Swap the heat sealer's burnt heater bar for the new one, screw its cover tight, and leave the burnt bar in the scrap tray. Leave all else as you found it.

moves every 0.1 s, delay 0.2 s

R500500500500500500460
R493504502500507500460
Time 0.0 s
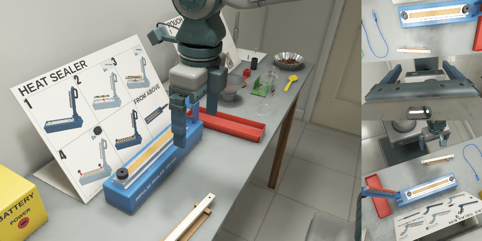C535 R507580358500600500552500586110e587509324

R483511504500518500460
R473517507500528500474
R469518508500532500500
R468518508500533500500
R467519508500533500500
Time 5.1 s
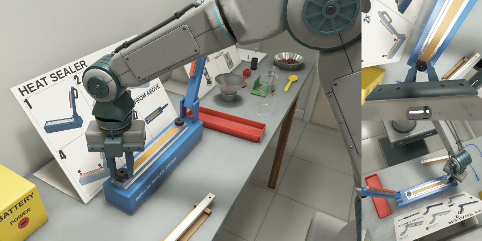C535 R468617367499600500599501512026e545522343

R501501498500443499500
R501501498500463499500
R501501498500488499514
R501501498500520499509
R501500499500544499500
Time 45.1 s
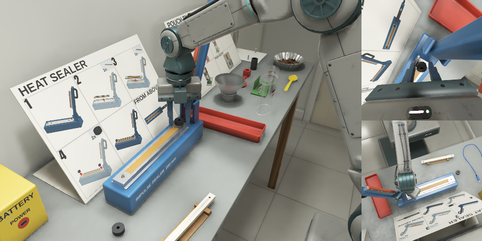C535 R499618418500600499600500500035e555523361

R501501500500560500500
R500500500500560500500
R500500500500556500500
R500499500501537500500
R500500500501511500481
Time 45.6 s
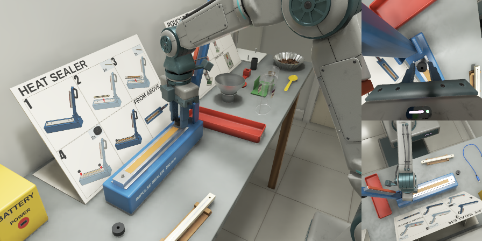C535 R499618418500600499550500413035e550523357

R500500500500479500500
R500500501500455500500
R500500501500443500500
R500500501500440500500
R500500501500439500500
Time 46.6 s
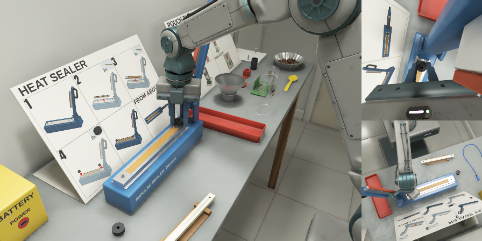C535 R499618418500600500600500496025e554523360

hold
hold
R500500501500523500514
R500500500500546500509
R500500500500559500500
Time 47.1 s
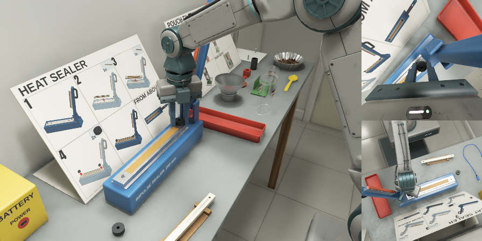C535 R499618418500600500596500529025e557523362

R500500500500559500500
R500500500500559500500
R500500500500560500500
R500499500500560500500
R500499500500556500500
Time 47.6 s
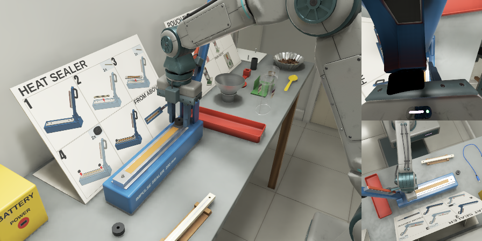C535 R499618418500600500581500441034e552523358

R500500500500537500500
R500501500500511500482
R500500500500479500500
R500500500500455500500
R500500500500443500500
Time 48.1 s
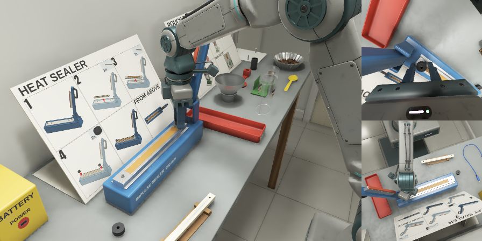C535 R499618418500600500521500402029e549523355

R500500500500440500500
R500500500500440500500
R500500500500440500500e511499511
R500500500500440500500
R500500500500444500500
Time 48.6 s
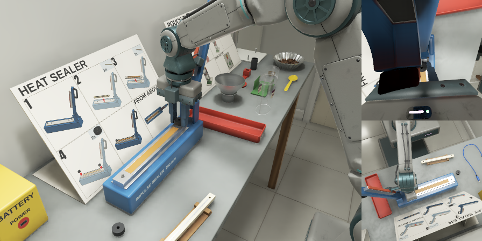C535 R499618418500600500590500457026e553523358

R500500500500464500500
R500500500500489500515
R500500500500520500509
R500500500500544500500
R500500500500557500500
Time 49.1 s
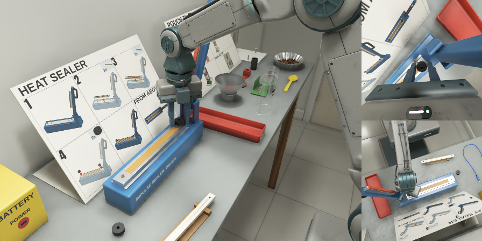C535 R499618418500600500596500527041e556523362

R500500500500560500500
R500500500500560500500
R500500500500560500500
R500500500500560500500
R500500500500556500500
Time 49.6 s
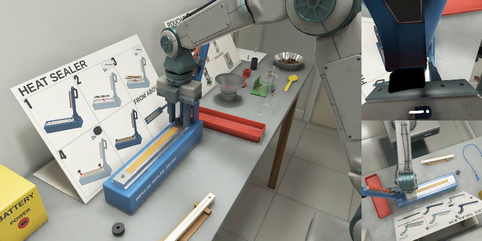C535 R499618418500600499581500441035e552523358

R500500500500536500500
R500500500500511500482
R500500500500480500500
R500500500500456500500
R500500500500442500500
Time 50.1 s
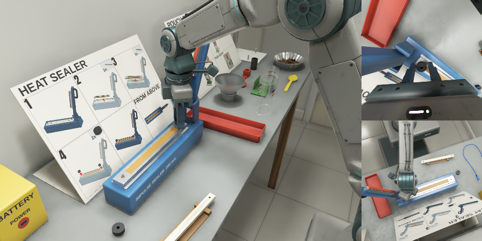C535 R499618418500600499521500402033e549523355

R500500500500440500500
R500500500500440500500e512500510
R500500500500440500500
R500500500500440500500
R499500500500444500500
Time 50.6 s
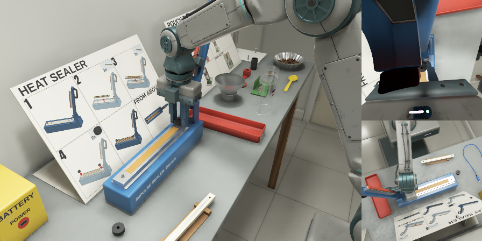C535 R499618418500600500590500456025e553523359

R499500500500464500500
R499500500500489500514
R499500500500520500509
R500501499500544500500
R501501499500557500500
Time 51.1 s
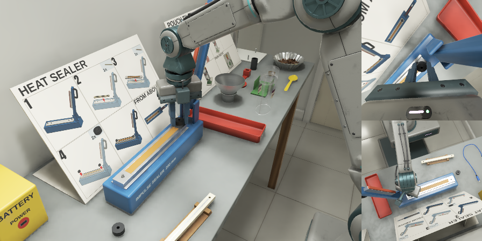C535 R499618418500600500596500528025e556523362

R501500500500560500500
R500500501500560500500
R500500501500560500500
R500500500500560500500
R500499500500556500500
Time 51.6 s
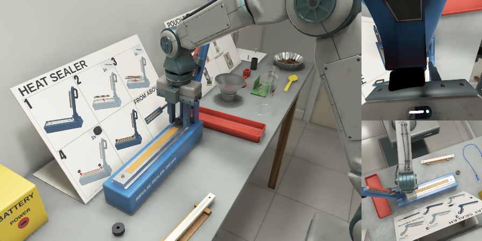C535 R499618418500600499581500441034e552523358

R500499500500537500500
R500500500501511500482
R500500500500480500500
R500500500500455500500
R501500500500442500500
